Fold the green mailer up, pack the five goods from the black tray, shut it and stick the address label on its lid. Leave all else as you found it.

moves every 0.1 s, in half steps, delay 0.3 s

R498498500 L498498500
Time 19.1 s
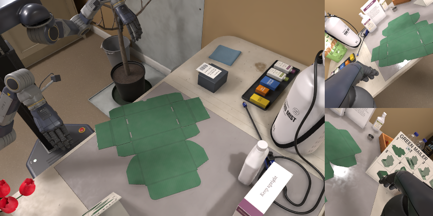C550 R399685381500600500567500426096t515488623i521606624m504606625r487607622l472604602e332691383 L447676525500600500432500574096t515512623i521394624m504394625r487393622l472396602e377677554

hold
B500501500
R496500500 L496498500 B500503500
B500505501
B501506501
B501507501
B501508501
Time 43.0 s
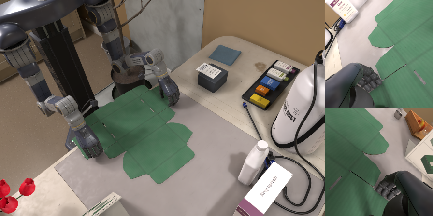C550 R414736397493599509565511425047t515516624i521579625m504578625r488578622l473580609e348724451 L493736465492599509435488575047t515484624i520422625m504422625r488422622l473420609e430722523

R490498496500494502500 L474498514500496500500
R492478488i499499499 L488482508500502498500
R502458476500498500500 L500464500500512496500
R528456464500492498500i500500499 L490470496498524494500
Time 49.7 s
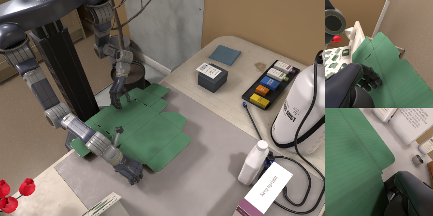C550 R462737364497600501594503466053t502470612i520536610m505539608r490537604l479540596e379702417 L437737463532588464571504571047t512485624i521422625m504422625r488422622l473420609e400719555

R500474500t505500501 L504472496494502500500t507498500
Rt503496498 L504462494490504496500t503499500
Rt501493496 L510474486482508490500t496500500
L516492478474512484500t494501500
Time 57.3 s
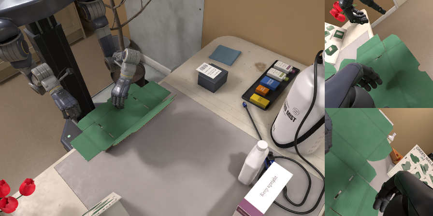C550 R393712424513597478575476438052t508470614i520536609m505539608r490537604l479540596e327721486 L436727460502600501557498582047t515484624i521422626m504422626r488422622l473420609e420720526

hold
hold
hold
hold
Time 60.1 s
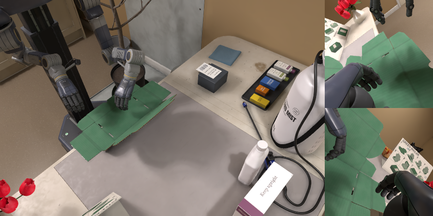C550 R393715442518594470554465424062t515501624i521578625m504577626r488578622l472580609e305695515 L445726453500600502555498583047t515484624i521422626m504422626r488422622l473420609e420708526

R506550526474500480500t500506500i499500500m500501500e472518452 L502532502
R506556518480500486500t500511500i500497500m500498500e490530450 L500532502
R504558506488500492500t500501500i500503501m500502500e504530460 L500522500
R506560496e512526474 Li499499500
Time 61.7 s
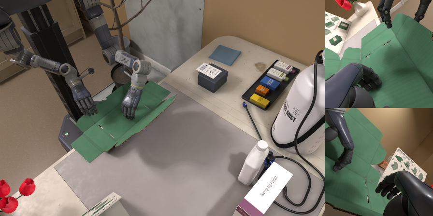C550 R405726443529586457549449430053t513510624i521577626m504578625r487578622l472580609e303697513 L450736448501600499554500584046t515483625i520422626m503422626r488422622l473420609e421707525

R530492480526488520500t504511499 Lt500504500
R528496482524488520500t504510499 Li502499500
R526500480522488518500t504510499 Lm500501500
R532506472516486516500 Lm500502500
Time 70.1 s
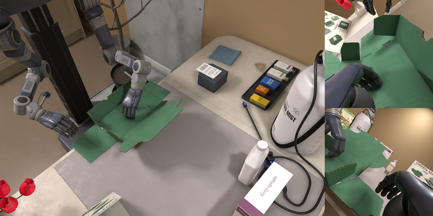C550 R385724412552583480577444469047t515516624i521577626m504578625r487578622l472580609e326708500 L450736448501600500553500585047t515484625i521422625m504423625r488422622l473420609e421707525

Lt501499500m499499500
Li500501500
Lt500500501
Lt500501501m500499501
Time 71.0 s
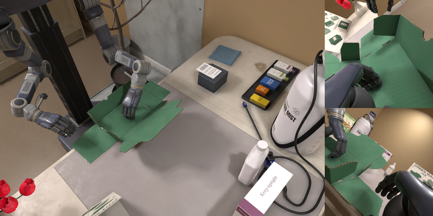C550 R384725412554582480577442471047t515516624i521577626m504578625r487579622l472580609e326708501 L450736448501600500553500585045t516482624i521422625m504423625r488422622l473420609e421707525

R504536494498500498500 L482468508t499519499i501485500m500484500r500487500l500488499
R508556490496500494500 L464436500t500524498i501478499m501476499r500481500l500483497
R510558488496500492500 L448434474500502500500t500516499m500483499
R514552484498500494500 L436456450500504500500t500506500i500492499m500493499l500493497
R524532478 L430480428500506500500m500501500r500497500
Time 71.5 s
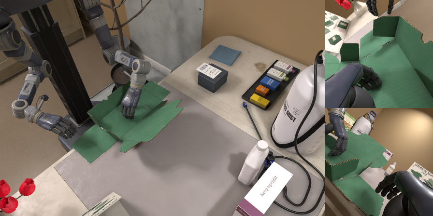C550 R384729411554581480576442472047t515516624i521577626m504578625r487579622l472580609e326708501 L449734449501600501554499584058t515490625i521418626m504416626r488417622l473414609e421707525

R532512472 L428496420500508500500
R530494474 L428504422500506500500
R522486482 L436518434500504500500
R512490494 L458546460498504500500i500501500
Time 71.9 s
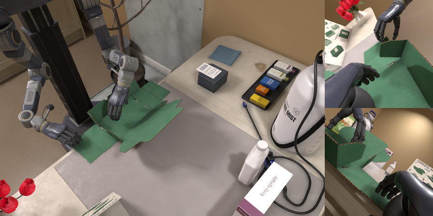C550 R388739407558579479574438473047t515516624i521577626m504578625r487579622l472580609e326710497 L436724438501600501556498583089t515505624i521401625m504401625r488402622l473403606e421704518

R502496500 L482566484498502500500
L498562498
R500492502 L504542504
R498470500 L504520504
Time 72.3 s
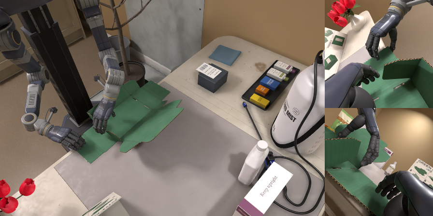C550 R393738403558579479574438473047t515516624i521577626m504578625r487579622l472580609e326711492 L423728424501600502559498580088t515504624i521402625m504402625r487401622l473402606e419701511

R502452500 L502518506
R512448502t500501500 Lm499500501
R522452508
R526458520t500504500 Lm498500502
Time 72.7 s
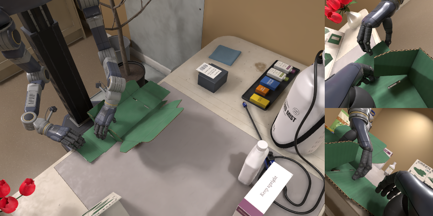C550 R393735403558579479574438473048t515515624i521577626m504578625r487579622l472580609e326711492 L422736423501600500560500580087t515504624i521402625m505402624r487401622l473402606e418702513

R530464530500502502500t500506500
R532474534502504506500
R524484526504504508500t502506500 Lm499499502
R500500500500500500500t503506500
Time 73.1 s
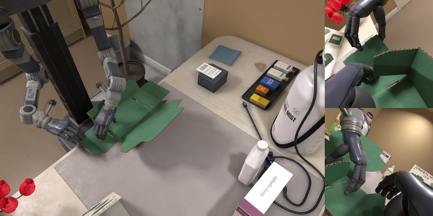C550 R397725405558579479574438473051t514512624i521577626m504578625r487579622l472580609e325711492 L422736423500600499559501580087t515505624i521402625m505402624r487401622l473402606e418702513

R478516478498496492500 Lm499499502
R472532470498496492500t503504500
R478536474t503502500
R488522486
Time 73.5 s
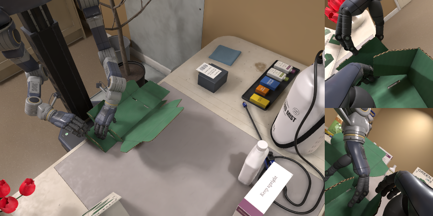C550 R401722409555581478575441471047t513516624i521577626m504578625r487579622l472580609e323710494 L422736423500600499559501580087t515505624i521402625m504402625r487401622l473402606e418703513

Rt501500500
Rt501499500
Rt500499500
R498494496500496502500t500498500 L500504506t500494500i500507500m499506501r500505500l500506502
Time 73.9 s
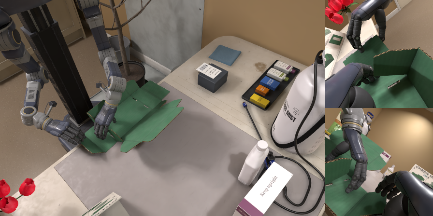C550 R396728404558578479574438473044t516519624i521577626m504578625r487579622l472580609e325711491 L422736423500600498559501580087t515505624i521402625m504402625r487401622l473402606e418703513

R486478482500482504500 L500466508t500488500i500513500m500512500r500511500l500511503
R474464472500468504500 L508432514i500513500m500511500r500511500l500512503
R474466474496464502500t499499500 L530432532502498498500t500489500i500513500m500511499r500511500l499510500
R480478482490466498500 L552458554502494500500t500489500i500506500m500511500r500511500
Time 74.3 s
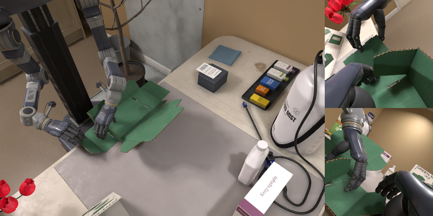C550 R396727403558579480575439475046t516517624i521577626m504578625r487578622l472580609e325712490 L423735424500600500560500580081t515501625i521406625m503403626r488404622l473407608e418703513

R486488490484466496500 L568482572502494500500t500496500i500505500m500505500r500505500l499502498
R492494494482466494500 L574498580500494500500t500497500m500505500r500505500
R496498494482468494500 L574506578500494500500m500501500
R496500494482468492500 L570518566502494500500t501485498i499508499m500505499
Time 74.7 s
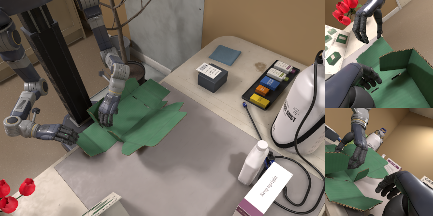C550 R391721398561578492579438499046t515516624i521577626m504578625r487579622l472580609e328714474 L431724432501600501557499582052t515487625i521420625m504419625r488418622l473420609e420702514

R494500494482468492500 L558544536502492500500t500497500i500501500m500501500
R494500494482468494500 L542564510502492500500
R496502496482468494500 L522560502
R496500496482468492500 L506540502
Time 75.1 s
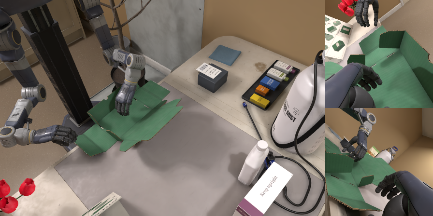C550 R390720397567574497572436527046t515516624i521577626m504578625r487579622l472580609e329713462 L447727447501600501553499585041t516480624i521425625m504423625r488421622l472420609e422705522

R496500496482468492500 L500518502
R496502498486472494500 Lt500501500
R500504498492484498500 L500516504i499498501
hold
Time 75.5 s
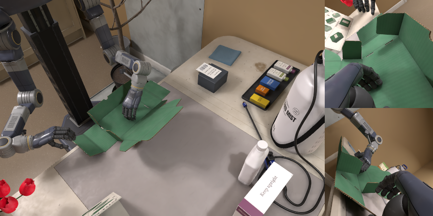C550 R389720396571570504558438552046t515516624i521577626m504578625r487579622l472580609e330711451 L451736447501600501551499586045t515483624i522424625m504423625r488421622l472420609e422706524

Lt500501500m500498501
Li499497501
R504504504502500498500t500501500i500498499r500498500l501498500 Lt500502500
R512522514506500496500t500506499i500496499m500499500 Li499496501m500498501
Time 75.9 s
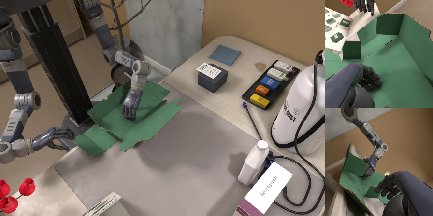C550 R389721395572569508551440561046t515516624i521577626m504578625r487579622l472580609e330709445 L451736447500600501551499586045t515483624i521424625m504423625r488421622l472420609e422706524

R520536522508500494500t500501500i500499500m500500501
R522536524t500506500i500497500m500498500 Lm500497501
R522532526t500498500i500501500
R522530526i500501500 Li499495501
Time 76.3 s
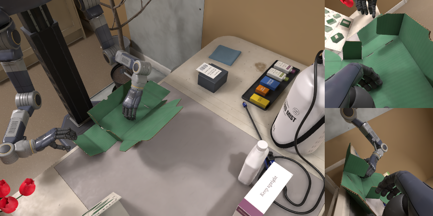C550 R391724397573567510550437559042t515519624i521575625m504578625r487577622l473578609e331709446 L451736447500600500551500586045t515484624i521424625m504423625r488421622l472420609e422706524

R520526524
R512514514t500499500 Li498495500
hold
Lt500499500i498495500
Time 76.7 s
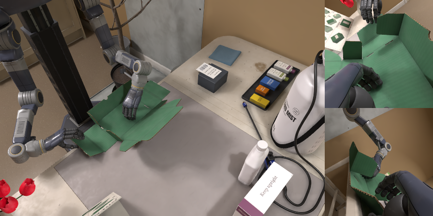C550 R395731403574566511549436559042t515518624i521575625m504576625r487577622l473578609e331711451 L451736447500600500551500586046t515485624i521423626m504423625r488421622l472420609e422706524

Rt500499501
R500500500
Rt500500501i500499500m500499500r500498500l500499500
Rt500505500i500495500m500495500r500495500l500496500
Rr500495500l500496500 Li500496501
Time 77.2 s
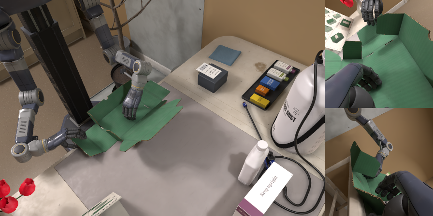C550 R396732404574566510549436559042t515519624i521576625m504576625r487577622l473578609e331711452 L451736447500600500551500586047t515485624i520422625m504422625r488421622l472420609e422706524

Rt500505500i500495500m500495500r500495500l500496500
Rt500505500i500495500m500495500r500495500l500495500 Lm500497501
Rt500504500i500495500m500495500r500495500
Rt500505500i500495500m500495500r500495500l500495500
Rt500505500i500495500m500495500r500495500l500495500
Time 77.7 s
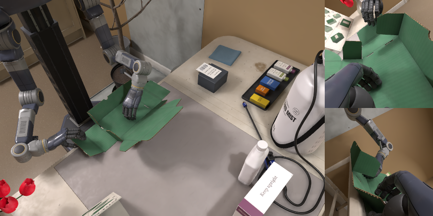C550 R396732404574566510549436559033t515523625i521571625m504571625r487571622l473574609e331711452 L451736447500600500551500586047t515485624i520422625m504422625r488421622l472420609e422706524

Rt500505500i500495500m500495500r500495500l500495500
Rt500505500i500495500m500495500r500495500l500495500
Rt500505500i500495500m500495500r500495500l500495500 Lt499499500i500496500
Rt500505500i500495500m500495500r500495500l500495500
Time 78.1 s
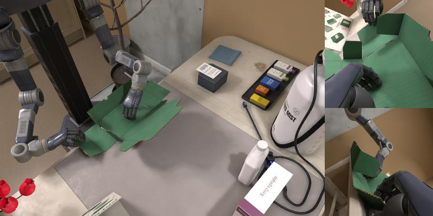C550 R396732404574566510549436559021t515529625i521565625m504565625r487565622l473568609e331711452 L451736447500600500551500586047t515484624i521422625m504422625r488421622l472420609e422706524

Rt500505500i500495500m500495500r500495500l500495500 Lm500498501
Rt499505500i500495500m500495500r500494500l500495500 Li501496501
Rt499505500i500495500m500495500r500494500l500495500 Li501497501
Ri500494500m500495500r500495500l500495500
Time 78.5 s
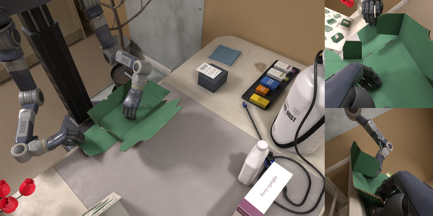C550 R396732404574566510549436559009t516535625i521559625m504559625r487559622l473562609e331711452 L451736447500600500551500586047t515484624i521422625m504422625r488421622l472420609e422706524

Rt500505498i500497499m500500499r500495500l500494500 Lm499498501
Rt502518493i499491496m500498498
Rt504531485i498484492m500494496 Lt500499500
Rt505537480i498482490m501492496
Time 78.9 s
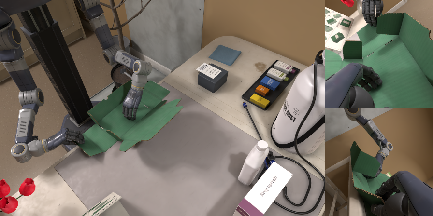C550 R396732404574566510549436559001t515538625i521555626m504553625r487552622l472556609e331711452 L451736447500600500551500586047t515484624i521422625m505422625r488421622l472420609e422706524

Rt504535481i498481489r501496498 Lm499498501
Rt504535481i499478489m501491496r502493497l500498500
Rt504534482
Rr501494497
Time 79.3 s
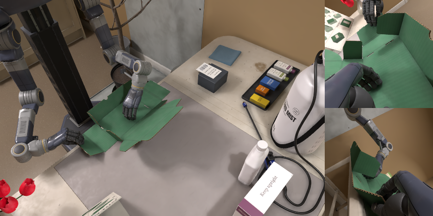C550 R396732404574566510549436559000t515541624i521554626m504552624r487550622l472552609e331711452 L451736447500600500551500586047t515484624i521422625m504422625r488421622l472420609e422706524

Li500497500
hold
R502488504492500508500
R508472510480500516500
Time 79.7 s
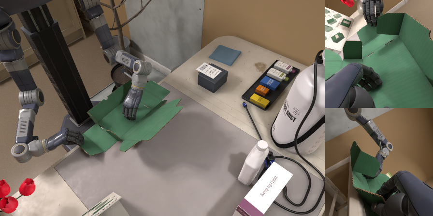C550 R396732404574566510549436559000t516540624i520553626m504552624r488549622l472550609e331711452 L451736447500600500551500586047t515484624i521422625m504422625r488421622l472420609e422706525

R512462516474500522500
R512460518474502524500
R514460520474502522500
R518458524474500522500 Lt501500500i499497501
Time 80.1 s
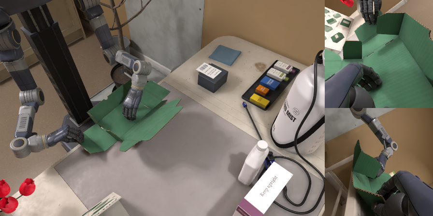C550 R397729405569572504553446565000t515540624i520553626m504552624r487549622l472550609e331712454 L451736447501600500551500586047t515484624i521422625m504422625r488421622l472420609e422706524

R524456530474500522500e496500500
R528456534474500522500
R534460540476502520500
R540464546478502518500
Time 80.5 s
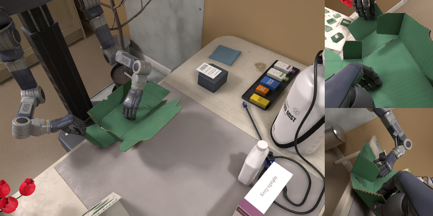C550 R401720409555583488561471574000t515540624i519553625m504552624r487550622l472550609e331712457 L451736447500600500551500586047t515484624i521422625m504422625r488421622l472420609e422706524

R544472550478500518500t504536481i500481491
R544480550476500520500l501498499
R544490550476500522500
R544500550476500522500 Lt499500500
